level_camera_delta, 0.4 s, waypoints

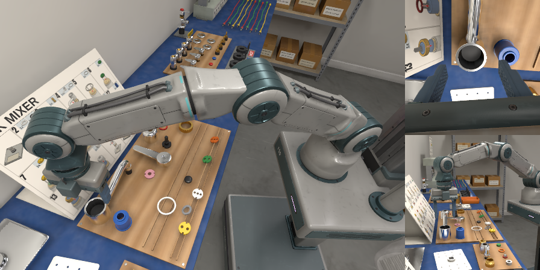R -224 526 251, 0 100 0, 99 0 -15, 69. Camera 641, 6 75 66, 100 -9 0

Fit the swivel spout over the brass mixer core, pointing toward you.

R496515495500499500500
